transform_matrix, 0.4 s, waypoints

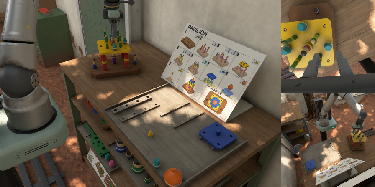R 511 240 1090, 0 0 -100, -36 -93 0, 36. Base. Camera -2 -743 1533, 46 67 -59, 83 -56 0
matrix: 0.933 -0.360 -0.003 0.511 -0.360 -0.933 0.003 0.240 -0.004 -0.001 -1.000 1.090; gripper: 0.036
base: 0.000 0.000 0.000

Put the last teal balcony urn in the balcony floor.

matrix: 0.879 -0.477 -0.001 0.490 -0.477 -0.879 0.004 0.177 -0.002 -0.003 -1.000 1.115
